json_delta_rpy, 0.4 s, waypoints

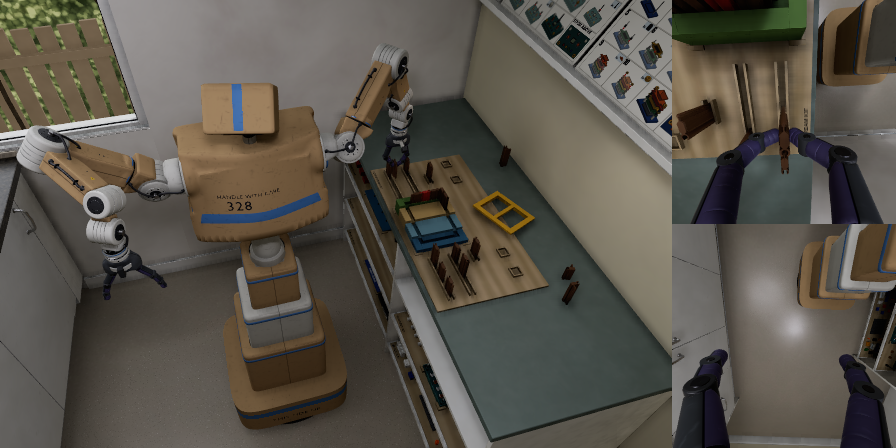R 253 -381 269, 0 0 -100, 0 100 0, 126, tips 0 -74 146, 0 74 147. L -213 547 130, 0 0 -100, -2 -100 0, 6, tips 0 12 145, 0 -11 146. Base. Camera 1193 -68 1390, -67 18 -72, 27 96 -1

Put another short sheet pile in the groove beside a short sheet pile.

{"right": {"position": {"x": 1.0, "y": -0.1, "z": -0.2}, "rotation": {"roll": 0.1, "pitch": 0.1, "yaw": 0.0}}, "left": {"position": {"x": 15.3, "y": 8.1, "z": 49.8}, "rotation": {"roll": -0.1, "pitch": -0.2, "yaw": -11.1}, "grip": 0.00, "thumb": {"thumb_x": 0.0, "thumb_y": -18.8, "thumb_z": -9.5}, "index": {"index_x": 0.0, "index_y": 28.2, "index_z": -15.4}}, "base": {"forward": 0.1, "left": 0.0, "turn_left": 0.0}}
